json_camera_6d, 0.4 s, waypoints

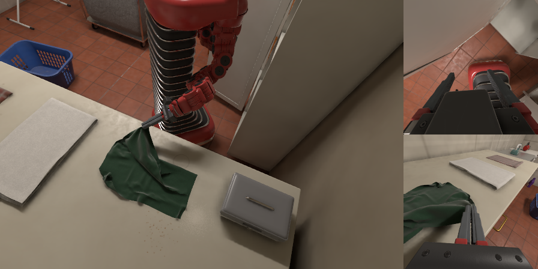R -239 -39 898, -88 44 16, -32 -83 46, 2. L 207 -650 1679, -12 52 84, 38 81 -45, 80. Camera 1750, 12 -52 -84
{"right": {"position": [-0.239, -0.039, 0.898], "rotation": [-0.337, -0.354, -0.872, -0.322, -0.827, 0.461], "gripper": 0.002}, "left": {"position": [0.207, -0.650, 1.679], "rotation": [0.918, -0.265, 0.296, 0.378, 0.811, -0.446], "gripper": 0.080}}

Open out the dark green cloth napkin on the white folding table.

{"right": {"position": [-0.273, -0.085, 0.954], "rotation": [-0.286, -0.383, -0.878, -0.326, -0.823, 0.465], "gripper": 0.003}, "left": {"position": [0.207, -0.650, 1.679], "rotation": [0.917, -0.265, 0.297, 0.379, 0.810, -0.447], "gripper": 0.080}}
